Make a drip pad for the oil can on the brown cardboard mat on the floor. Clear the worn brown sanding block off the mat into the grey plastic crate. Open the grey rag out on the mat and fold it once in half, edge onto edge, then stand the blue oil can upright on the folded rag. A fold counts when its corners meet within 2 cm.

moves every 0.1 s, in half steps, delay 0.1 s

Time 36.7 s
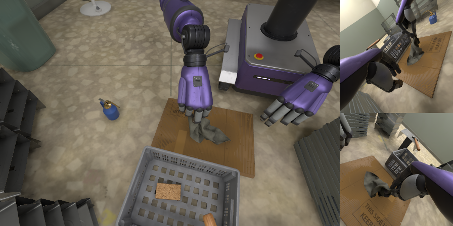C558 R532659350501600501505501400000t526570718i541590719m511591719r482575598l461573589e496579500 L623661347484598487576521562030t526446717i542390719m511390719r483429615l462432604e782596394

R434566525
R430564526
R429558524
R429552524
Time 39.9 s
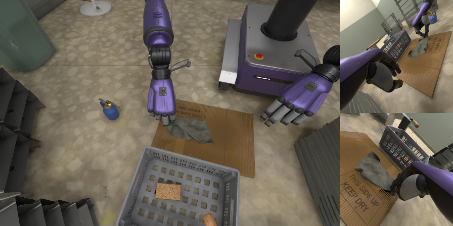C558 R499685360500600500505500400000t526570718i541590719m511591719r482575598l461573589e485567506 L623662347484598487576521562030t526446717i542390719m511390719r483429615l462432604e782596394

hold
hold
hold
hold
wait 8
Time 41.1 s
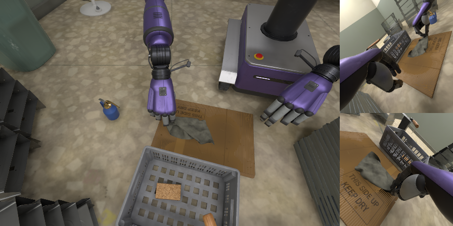C558 R499685360500600500505500400000t526570718i541590719m511591719r482575598l461573589e485567506 L623662347484598487576521562030t526446717i542390719m511390719r483429615l462432604e782596394

hold
hold
hold
hold
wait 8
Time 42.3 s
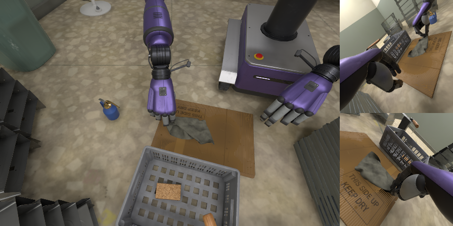C558 R499685360500600500505500400000t526570718i541590719m510591719r482575598l461573589e485567506 L623662347484598487576521562030t526446717i542390719m511390719r483429615l462432604e782596394

hold
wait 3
L476500493503494501500t500508500i500492500m500493500
L447502484505486502500m500492500
L421506478510478501500i500493500
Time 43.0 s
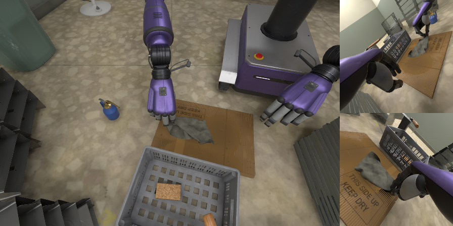C558 R499685360500600500505500400000t526570718i541590719m510591719r482575598l461573589e485567506 L621662346484598487574521563033t526448718i542389719m511389719r483429615l462432604e780597394

L407506472511474503500e374530513
L397506471511472503500t500501500e364526514
L396506469508472502500e359518519
L402506472509470504500e362512524
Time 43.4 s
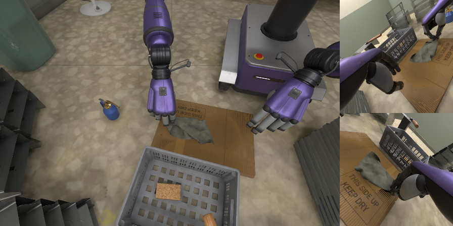C558 R499685360500600500505500400000t526570718i541590719m510591719r482575598l461573589e485567506 L602664341484599494562515577046t526454717i542382719m511382719r483429615l462432604e755603397

L407506472507468505500e369504527
L407514474507470505500e375494517
L405520473506472506500e386480477
L406524475505474504500e401466434
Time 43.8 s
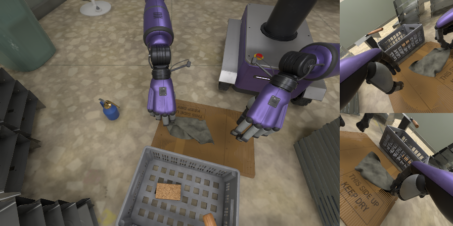C558 R499685360500600500505500400000t526570718i541590719m510591719r482575598l461573589e485567506 L582667335484599501543507590046t526454717i542382719m511382719r483429615l462432604e727604401

L411528476503478505500e410456417
L424528478503482505500e420452426
L438526480505484504500e429454439
L453520485505486504500e443462452
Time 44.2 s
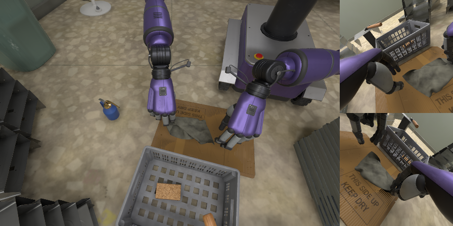C558 R499685360500600499505499400000t526570718i541590720m510591719r482575598l461573589e485567506 L563674330482598503526502596046t526454717i542382719m511382719r483429615l462432604e706595387

L466514489503490505500e456470463
L483504494500494504500e478482478
Le492492490
hold
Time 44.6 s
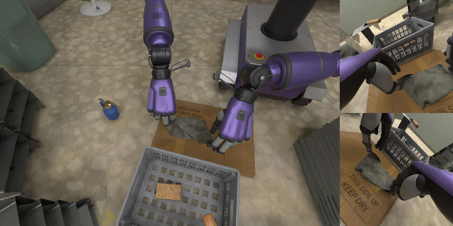C558 R499685360500600500505500400000t526570718i541590720m510591719r482575598l461573589e485567506 L555678328480598504518500598046t526454717i542382719m511382719r483429615l462432604e696588379

hold
hold
hold
hold
hold
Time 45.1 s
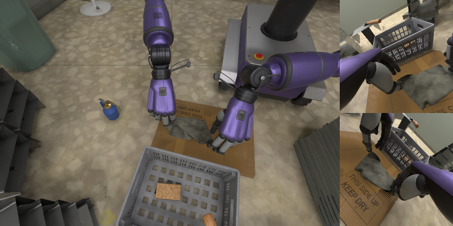C558 R499685360500600500505500400000t526570718i541590720m510591719r482575598l461573589e485567506 L555678328479598503518500598046t526454717i542382719m511382719r483429615l462432604e697589379

hold
hold
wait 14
L500514500e491490489
L500534500e487484477
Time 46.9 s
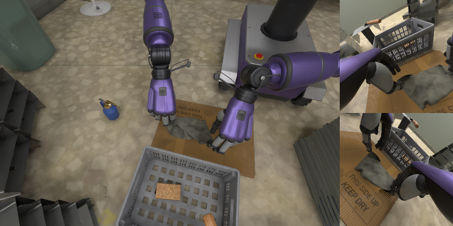C558 R499685360500600500505500400000t526570718i541590720m510591719r482575598l461573589e485567506 L555678328479598503518500598046t526454717i542382719m511382719r483429615l462432604e697589379

L502544499502502499500e487482473
L503542501e486482476
L502532499e487482480
L502526499e487486489
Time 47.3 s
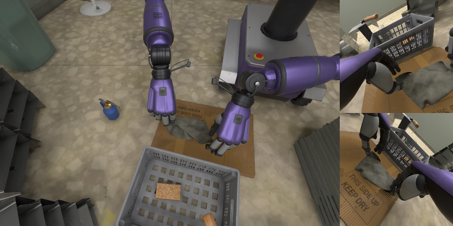C558 R499685360500600500505500400000t526570718i541590720m510591719r482575598l461573589e485567506 L555687328480598504519500598046t526454717i542382719m511382719r483429615l462432604e695585374

L502514499501500502500e490492494
hold
hold
hold
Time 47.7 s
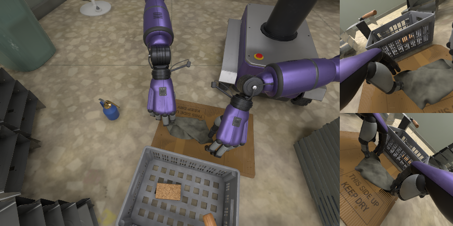C558 R499685360500600500505500400000t526570718i541590720m510591719r482575598l461573589e485567506 L555691327479598504519500598046t526454717i542382719m511382719r483429615l462432604e694584372

hold
Lt500499500i500501500m500501500
Rt503522492i498491496m500491495r500499501l501499502 Lt500495500i500505500m500505500
Rt502505496i500505499m500504498r500499503l502497506
Rt501488499i500518501m500516499r500497509l502496512 Lt500496500i500505500m500505500
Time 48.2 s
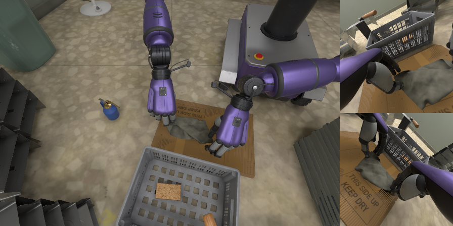C558 R499685360500600500505500400000t526571718i542591719m511591719r482575599l461573590e485567506 L555691327479598504519500598041t526451718i542385719m511385719r483429615l462432604e694584372

Rt500482500i499515501m500518500r500496514l501498508 Lt500496500i500505500m500505500
Rt499480502i500516500m500516502r500497512l500499504 Li500505500m500505500
Rt500491501i500506499m500507501r500499508l500500503 Lt500496500i500505500m500505500
Rm500502500r500500503 Lt500496500i500505500m500505500
